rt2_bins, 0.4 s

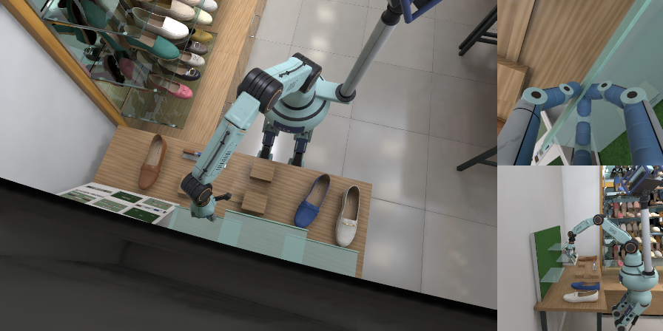R 567 -231 163, 13 3 -99, 99 -1 13, 6, tips 0 -8 145, 8 10 142, -7 10 141. Base. Camera 737 -12 1291, -33 -9 -94, -24 97 -1

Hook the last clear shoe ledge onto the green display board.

0 121 121 148 127 126 137 141 128 100 129 153 140 131 103 140 132 128 128 128
